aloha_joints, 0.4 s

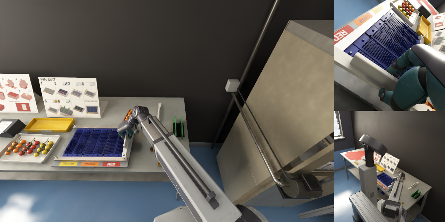R joints -33 84 113 34 -67 -66, 524 433 91, -1 -1 -100, -2 100 -1, 16, tips 15 31 121, 25 62 123, 9 62 123, -8 29 72, -17 28 66. Torso joints 701. Base. Head 1 46. Camera 34 175 832, 70 2 -72, 3 -100 0
[-0.578, 1.472, 0.113, 0.585, -1.178, -1.154, 0.17, 0.015, 0.031, 0.121, 0.025, 0.062, 0.123, 0.009, 0.062, 0.123, -0.008, 0.029, 0.072, -0.017, 0.028, 0.066, 0.701, 0.000, 0.000, 0.000, 0.025, 0.800]

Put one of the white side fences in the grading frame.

[-0.570, 1.457, 0.107, 0.605, -1.135, -1.142, 0.01, 0.019, 0.063, 0.105, 0.021, 0.045, 0.118, 0.005, 0.045, 0.114, -0.009, 0.029, 0.069, -0.015, 0.029, 0.068, 0.701, 0.000, 0.000, 0.000, 0.027, 0.800]
